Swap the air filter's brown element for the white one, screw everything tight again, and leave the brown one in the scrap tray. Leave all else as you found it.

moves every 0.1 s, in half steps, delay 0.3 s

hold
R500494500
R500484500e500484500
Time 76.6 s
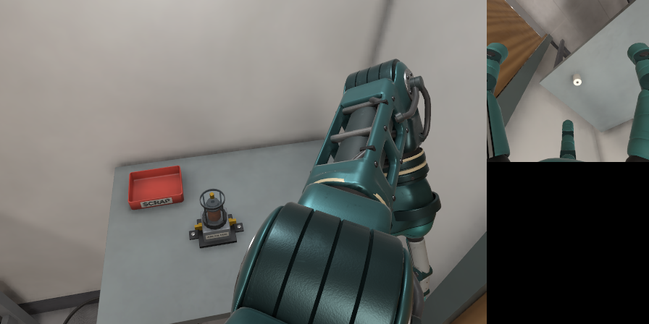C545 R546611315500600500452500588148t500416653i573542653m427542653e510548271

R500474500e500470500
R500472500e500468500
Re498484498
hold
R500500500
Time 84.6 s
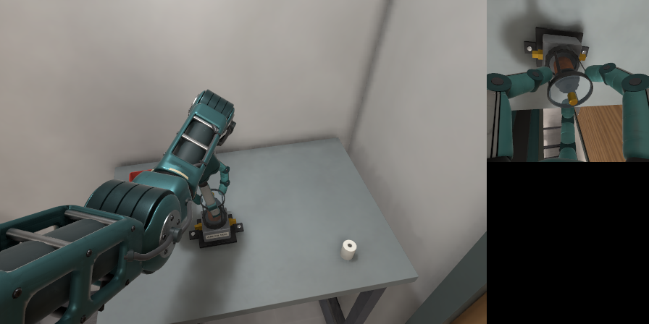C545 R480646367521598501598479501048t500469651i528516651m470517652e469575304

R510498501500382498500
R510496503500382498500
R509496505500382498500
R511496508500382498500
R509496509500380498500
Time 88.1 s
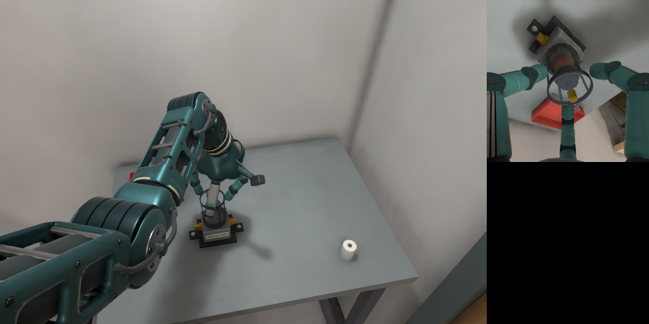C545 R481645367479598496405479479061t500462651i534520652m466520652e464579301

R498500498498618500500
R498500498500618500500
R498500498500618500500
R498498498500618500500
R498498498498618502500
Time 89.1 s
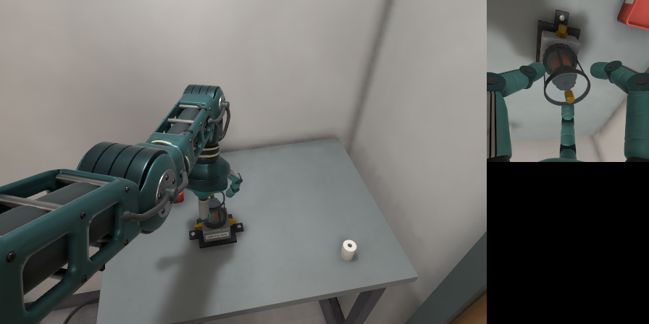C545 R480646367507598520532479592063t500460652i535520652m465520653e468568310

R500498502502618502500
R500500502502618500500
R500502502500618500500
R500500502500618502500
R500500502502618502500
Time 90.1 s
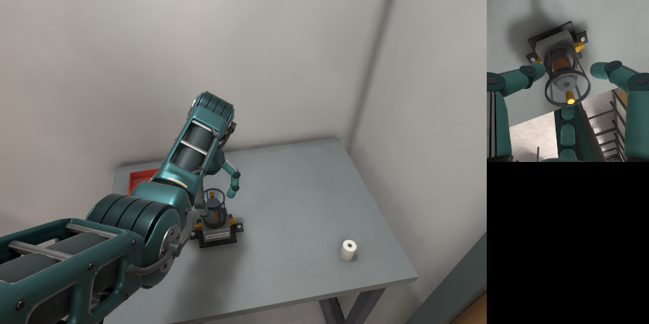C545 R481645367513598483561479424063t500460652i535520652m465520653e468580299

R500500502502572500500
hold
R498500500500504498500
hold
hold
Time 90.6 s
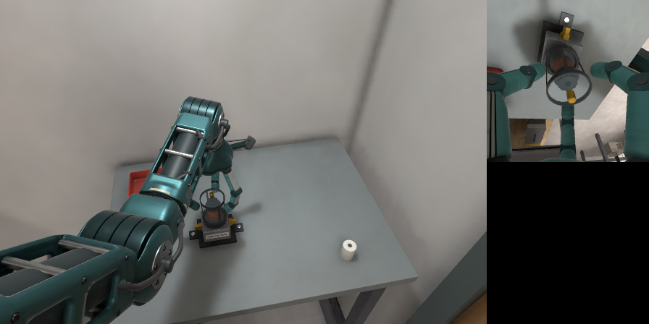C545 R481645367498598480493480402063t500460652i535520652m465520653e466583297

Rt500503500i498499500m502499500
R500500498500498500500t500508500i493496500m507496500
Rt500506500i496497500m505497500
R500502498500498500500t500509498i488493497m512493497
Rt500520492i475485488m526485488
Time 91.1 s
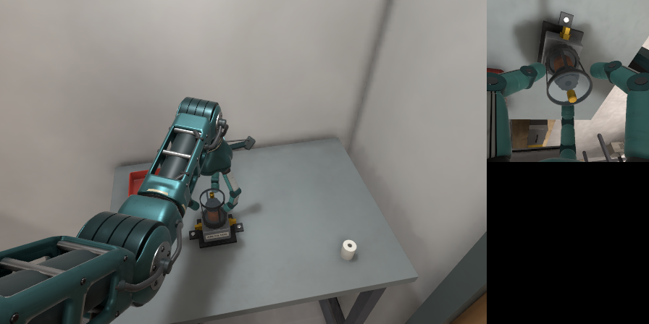C545 R481645367499598481494480402057t500464652i532519652m468519653e465583297

R500500500500490500500t500532484i462478476m539478475
R498500500498452500500t500533483i461477474m540477473
R498498500498408500500
R498498498498386500500t500532484
R498498498500382500500
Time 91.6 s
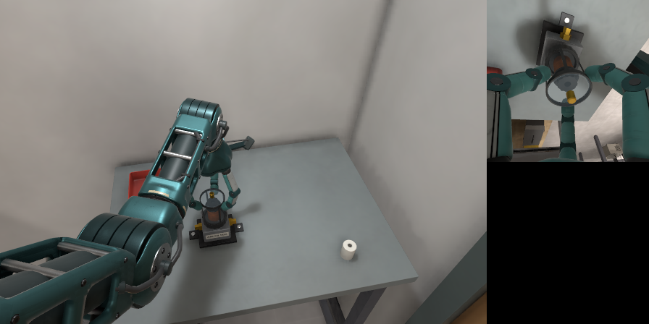C545 R481646367502598480508480402048t500468651i528516651m472516652e466583297

R499498496500382500500
R501498496498380500500
R501498496498380500500
R503498496498382500500
R503498496498382500500
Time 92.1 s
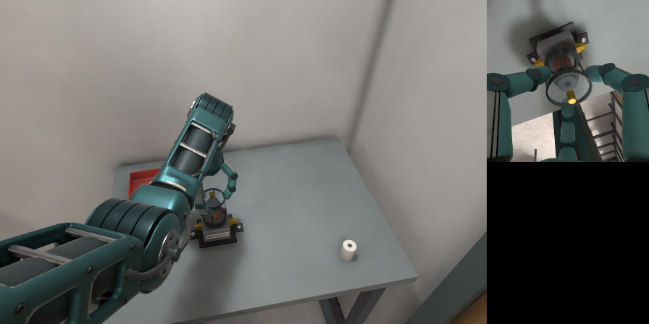C545 R480646367518598492588480458048t500468651i528516651m472516652e468579301

R505498497498382498500
R504498499500380498500
R504498499500382498500
R506498499500382498500
R506498501500382498500
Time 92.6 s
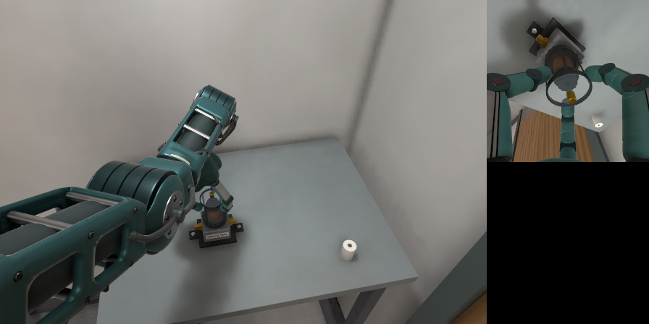C545 R480645367516598512580480557048t500468651i528516651m472516652e469571307

R506498503500382498500
R506498503500380498500
R505498505502380498500
R505498505502380498500
R503498505502382498500
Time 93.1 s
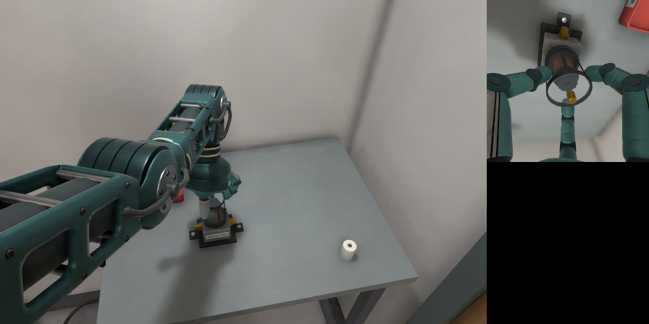C545 R481645366497598519490481598048t500468651i528516651m472516652e467567310

R503498506502382498500
R501498506502382498500
R501498506502380500500
R499498506502380500500
R499498506502382500500
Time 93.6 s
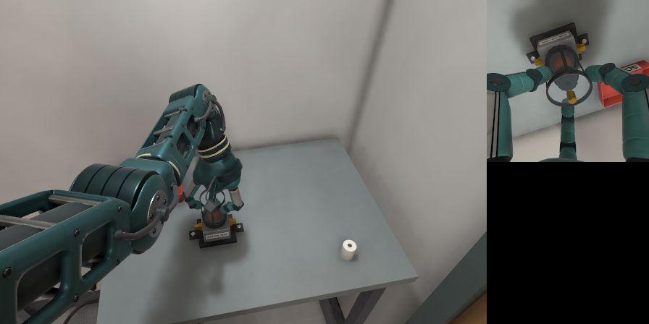C545 R481645366482598507410480539048t500468651i528516651m471516652e464575305

R497498504502382500500
R497498504502382502500
R496498501500382502500
R496498501500388500500
R498498502502428500500
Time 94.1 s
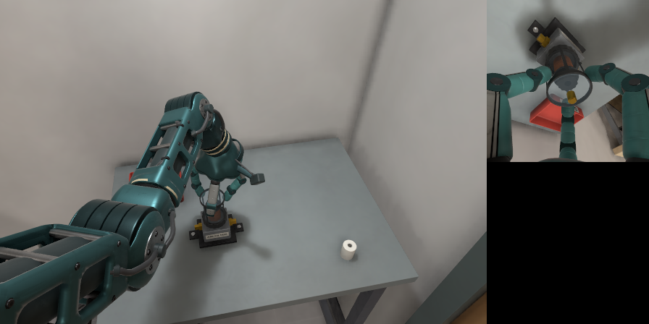C545 R481645367484598489417480449048t500468651i528516651m471516652e463581300

Rt500530485i461478474m540476473
R500498500500496502500
hold
hold
Rt500523490i469483483m532481482
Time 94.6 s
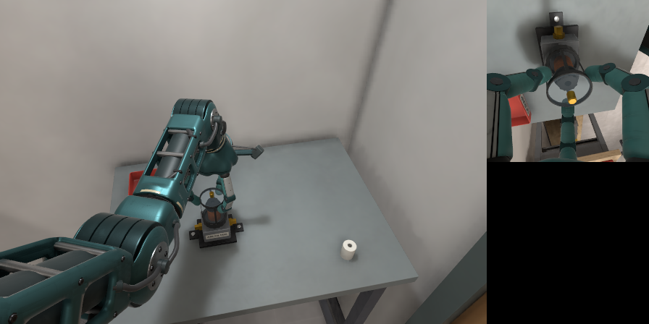C545 R481645367493598482464481409048t500469651i528516651m471517652e464583297

R500498500500502500500t500508497i488494496m512493496
Rt500499500i500500501m500500501
Rt500499500i501500500m499500500
R498500500500502500500t500499500i501500500m499501500
R500502498500510500500t500498500i501501499m499501499
R501506496502542498500t500496500i502501500m498501500
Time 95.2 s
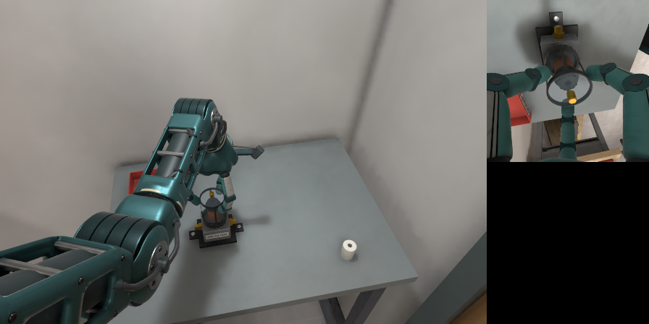C545 R481645367493598482463481409052t500467651i530517652m470517653e465583297

R501510496506576497500t500497500i502501500m497502500
R499514496509594491500t500499500i502501500
R497516495508598489500t500499501i502501500
R496518497506598487500t500498501i502501500
R498516500506596485500
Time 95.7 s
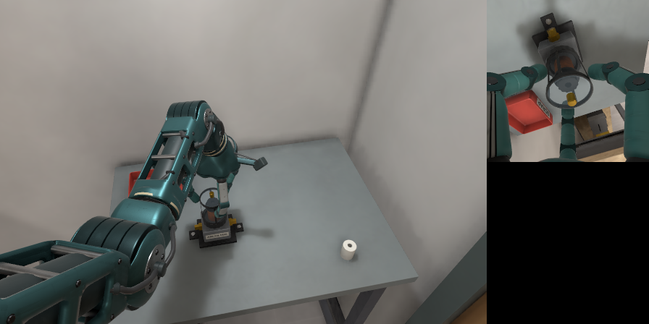C545 R481647367489599490426485434059t500463651i532519652m466519652e462585296

R500514502502584486500t500498500
R500512502500572488500i501501500
R498508502499562490500t500499500
R498506500499540494500
R500500500500516498500
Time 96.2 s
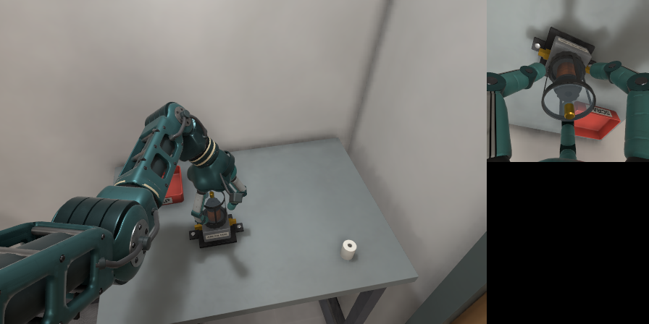C545 R481651367497600500400497506062t500460652i534520652m466520652e459577304

hold
R500500498500500500500
hold
hold
Rt500501500i499499500m502499500
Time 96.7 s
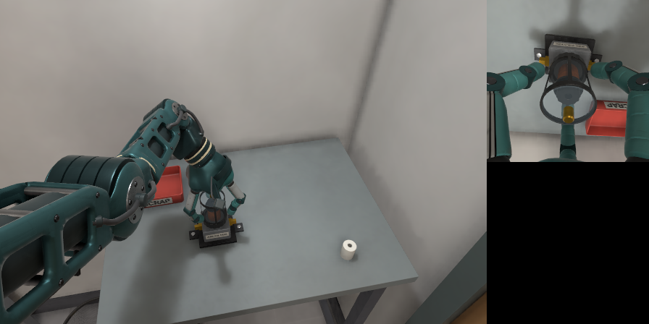C545 R481652367500600500403500524063t500460652i535520652m466520652e458571309

R498500500500498500500t500507500i494497500m507496500
Rt500511500i490494500m510494500
R500500500t500507500i494496500m502499500
R500500502500498500500t500508498i489494497m512493496
R500500502500492500500t500520491i473485486m528484485
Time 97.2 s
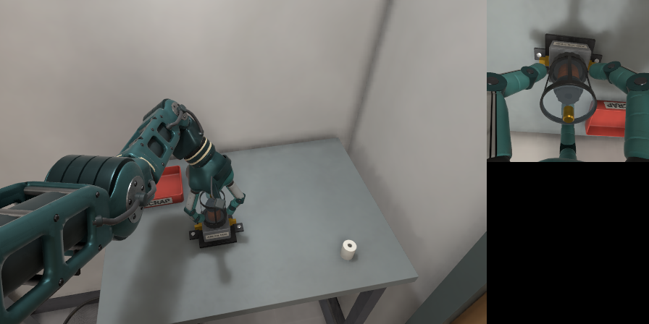C545 R481652367500600500403500523052t500466652i530517652m470517653e458572309

R500500502500466500500t500532484i461477474m541477473
R500498500500438500500t500532483i461477473m540477472
R500498500502420500500t500531484m539477473
R500498500502408500500i461478474
R498496500500402500500
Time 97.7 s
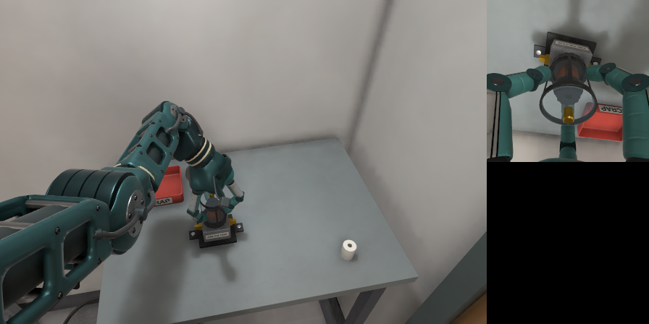C545 R481652367500600499400500500047t500468651i528516652m473516652e457579303

R498494500500400500500
R500492500500400500500
R500492498502400500500
R500494498502422500500
R502498500502458500500
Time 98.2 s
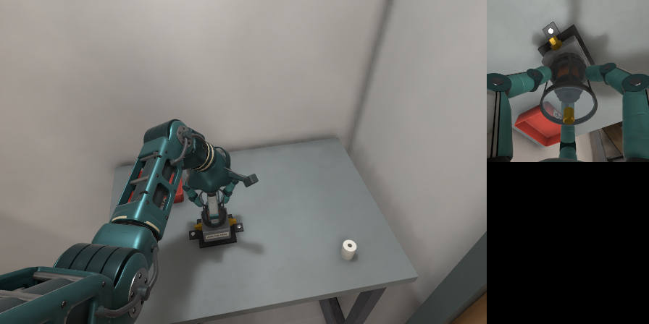C545 R481651367500600499435499424047t500469651i528516651m472516652e459591289

R502500500
hold
hold
hold
hold
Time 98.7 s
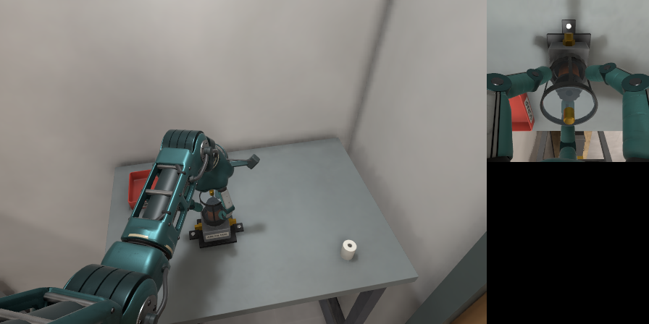C545 R481650367500600500466500406047t500469651i528516651m472516652e461593286

R501500496
hold
hold
hold
R500464500
R498430498
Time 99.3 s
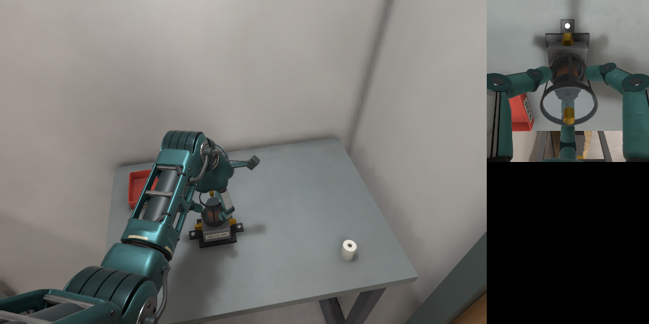C545 R481650367500600500466500406047t500469651i528516651m472516652e461593285

R495404493500502500500
R488404482498504500500t500528486i460478473m540478473
R470434452500502500500
R450476421i460478473m540478473
R439504403498498500500i460478473m540478473
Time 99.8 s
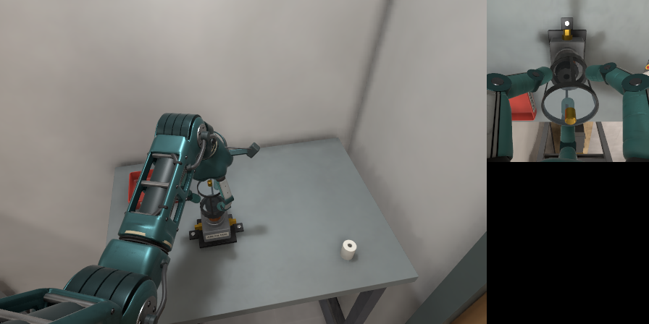C545 R480636366500600501465500406047t500470650i529517651m472516652e461593286

R438514405i460478473m540478473
R452546423i460478473m540478473
R469580449498502502500i460479473m540479473
R485604476i460479473m541479473
R495612493i459479473m541479473
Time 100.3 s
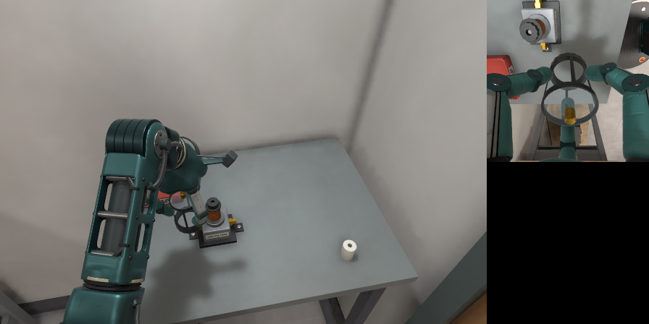C545 R467632345500600501465501406047t500470651i529517651m472516652e454602266

R500606498i459479473m541479473
R500594498i459479473m541479473
R500566498i459479473m541479473
R498538500i459479473m541479473
R500516500i459479473m541479473
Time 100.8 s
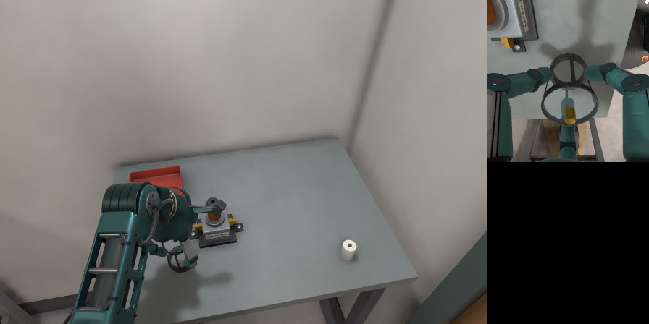C545 R464658341500600499464499407047t500470651i529517651m472516652e453604259

Ri459479473m541479473
Ri459479473m541479473
Ri459479473m541479473
Rt500522491i467484482m533484482
Rt500508498i488494496m512494496
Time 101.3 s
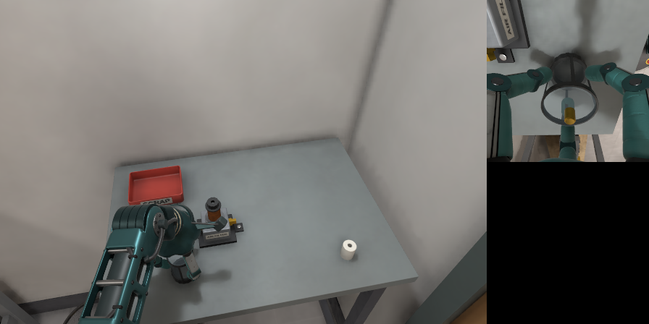C545 R464666341500600500464500407047t500470651i529517651m472516652e453604258

Rt500499500i500500501m500500501
R500502500500502500500t500499500i501500500m499500500
Rt500499500i501501500m499500500
Rt500498500i501501500m499501500
R500502500500502500500t500494500i504502500m495503500
R500500500t500487501i510506500m489506500
R500494502t500490501i508505500m491505500
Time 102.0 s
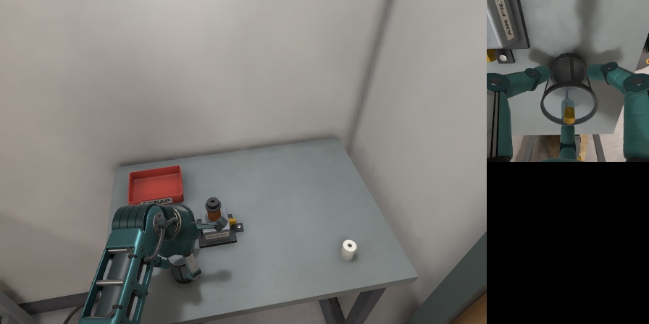C545 R464666341500600500463500407052t500467651i531518652m470517652e453604258

R500468502i505503500m495503500
R500440500
R500412500500498500500t500499500
R502400502500502500500
R513406522500526500500
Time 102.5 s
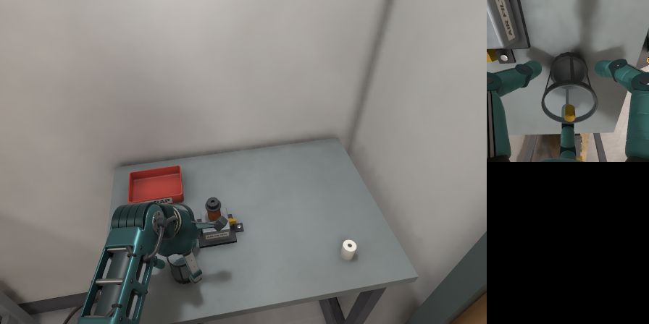C545 R464662341500600500463500407074t500455652i539523652m461523652e453604258

R527426542498556500500
R536456561498580500500
R541484570498592500500
R543498572498596500500
R543498570500596498500
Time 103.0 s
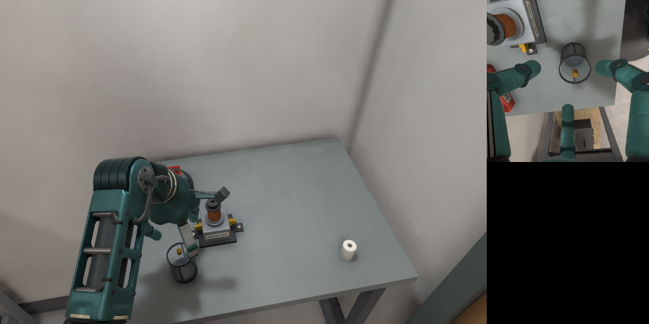C545 R468640346500600500440500420075t500454652i540523652m460523652e454600271

R542498564500592498500
R537498555500578498500
R522498533500548498500
R507500511
hold
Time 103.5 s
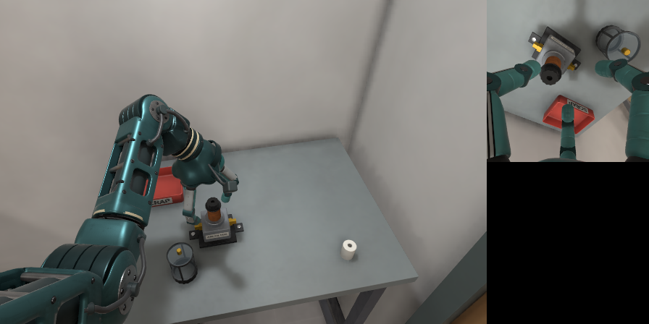C545 R479639364500600499400500491075t500454652i540523652m460523652e457583299

R498498498502500500500
hold
hold
hold
hold
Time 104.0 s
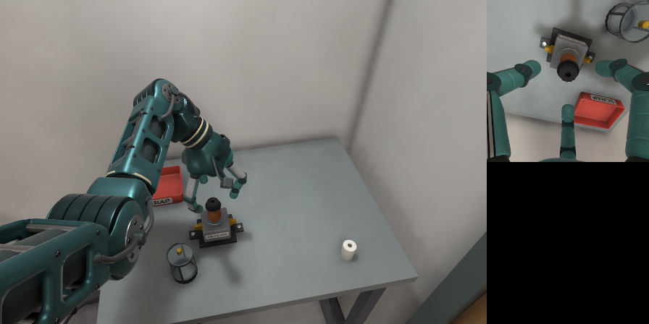C545 R481639366500600500400500505075t500454652i540523652m460523652e457580302

R500502502
R500502502
hold
hold
R500516500500518500500t500502500i498499500m502499500
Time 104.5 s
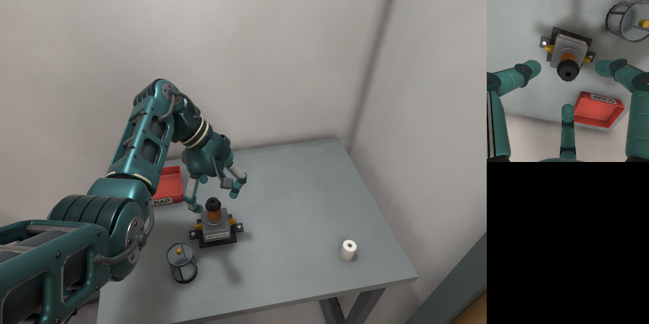C545 R481639367500600500400500505075t500454652i540523652m460523652e457580302

R500530502500536500500t500508500i493496500m507496500
R500538502500544500500t500512500i490494500m510494500
R500534502500542500500t500512500i490494500m510494500
R500522500500528500500t500502499i497498499m504498499
R500506498500512500500t500513496i483490494m517490494
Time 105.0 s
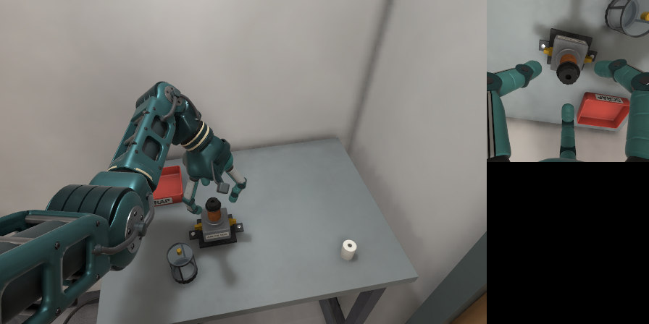C545 R481642367500600500401500517070t500457652i537522652m463522652e458577305

R500500498t500503500i497498500m503498500
hold
Rt500506499i492495498m508495498
Rt500499501i502501501m498501501
hold
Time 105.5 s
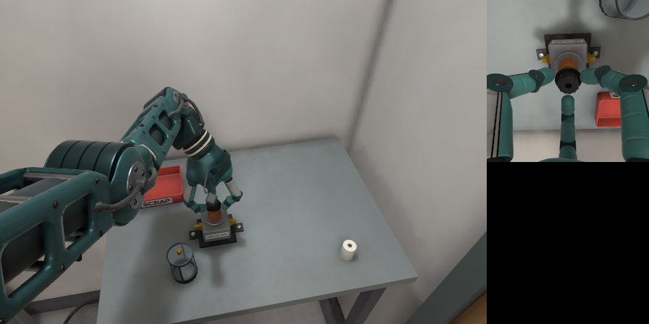C545 R481647367500600500407500537036t500472651i523513650m478513651e459568311

Rt500500501i501501502m499500502
Rt500509501i493496501m507496501
R500500498500498500500t500511500i491495500m510494500
Rt500506500i496498500m504498500
Rt500506497i492495496m508495496
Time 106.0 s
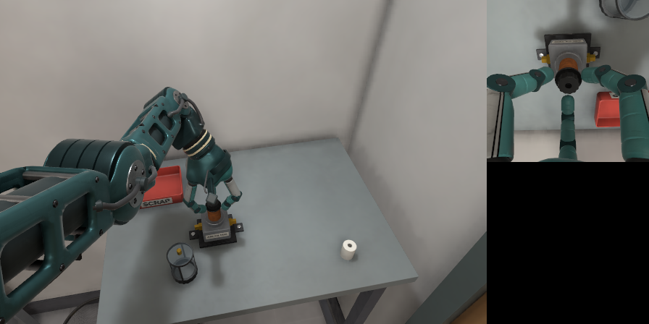C545 R481647367500600500407500537036t500473652i523513652m477513652e459568311

R500502500500498500500t500506497i491495496m509495496
Rt500508496i489494495m510494495
R500502500500498500500t500508497i488493495m511494495
R500502500500484500500t500509496i487493494m512493494
R500502500500456500500i486492493m513493493
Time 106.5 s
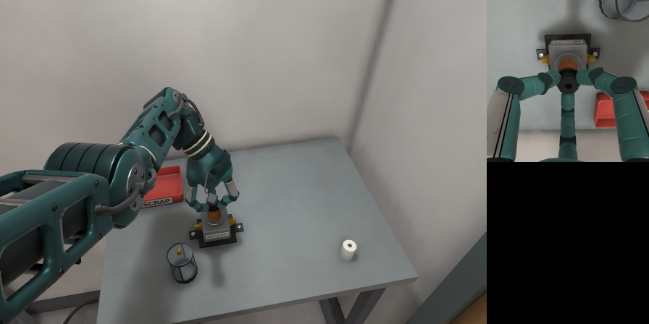C545 R481647367500600500407500536022t500481652i518510652m484509652e458569311

R500502500500432500500t500510496i485491493m514492493
R500502500500416498500t500511495i484491492m515491492
R500502500500408498500t500512495i483490491m516491491
R500502500502406498500t500513494i482489490m517490490
R500502500502406500500i481489490m518490490
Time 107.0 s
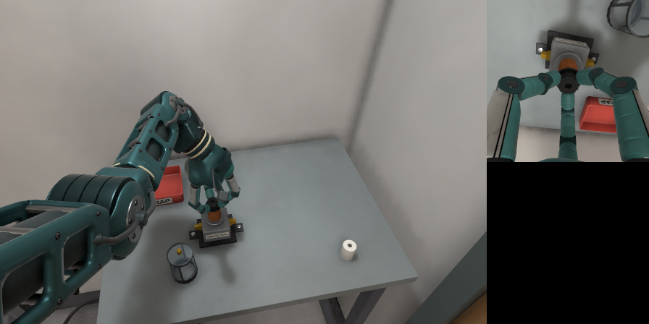C545 R481647367499600500400499509022t500481652i518510652m484509652e458577304

R500502500502404500500t500514493i480488489m519489489
R502502500502410498500t500515493i479488488m520488488
R502502500502442498500t500516492i478487487m521488487
Ri477487486m522487486
Rt500517491i476486485m523486485
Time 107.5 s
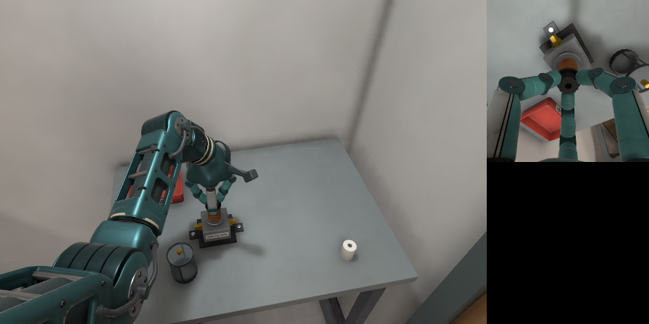C545 R480647367499600499432499427021t500482652i517510652m484509652e460591288

hold
Rt500518490i475486484m524486484
Rt500511494i482490490m517490490
Rt500498499i497498497m502499497
Rt500489501i507504500m492505500
R502500500500502498500t500488501i509505500m490506500
Ri510506501m489506501
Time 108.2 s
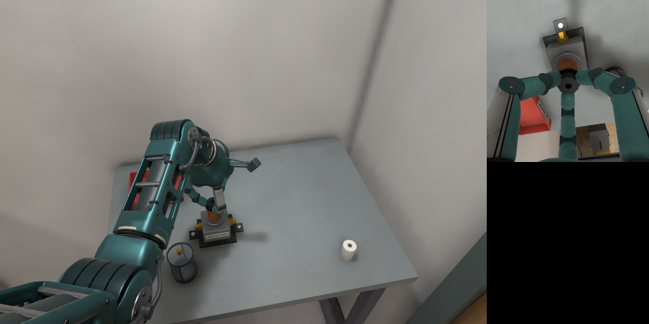C545 R480647367500600500445499416021t500482652i517510652m484509652e460592287

R498498502502502500500t500497500i505503501m495503501
R498500500i501501501m499501501
R498500500500510502500
R500500500493546505500
R502500502490588511500
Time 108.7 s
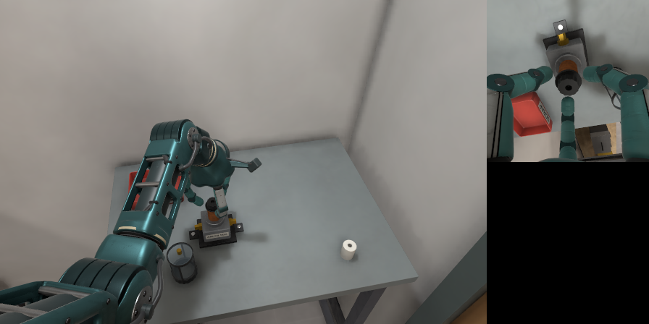C545 R481647367500600500444500417045t500470652i527515652m473515652e460592287

R504500503490610513500
R504500503492614515500
R502498500496614516500
R502498498500614516500
R501498496502614512500
